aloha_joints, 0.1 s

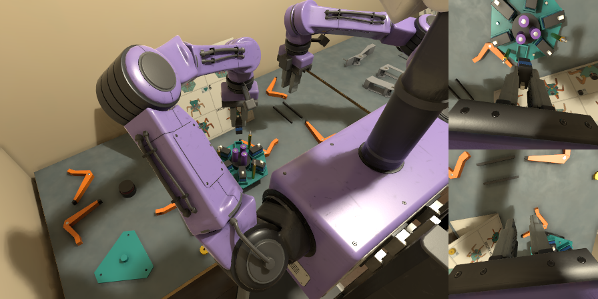R joints 105 56 90 115 -36 -121 12, 440 -199 201, 0 0 -100, -100 1 0, 24. L joints 136 13 56 104 -25 -78 58, 423 9 177, 0 1 -100, 51 86 1, 19. Torso joints 696. Base. Camera -47 360 745, 54 -35 -77, -56 -83 -2
[2.369, 0.228, 0.979, 1.811, -0.441, -1.362, 1.020, 0.20, 1.830, 0.979, 1.573, 2.012, -0.623, -2.111, 0.210, 0.25, 0.696, 0.000, 0.000, 0.000]

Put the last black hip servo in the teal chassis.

[2.271, 0.182, 0.923, 1.846, -0.600, -1.191, 1.029, 0.09, 1.829, 0.981, 1.574, 2.014, -0.623, -2.110, 0.209, 0.25, 0.696, 0.000, 0.000, 0.000]
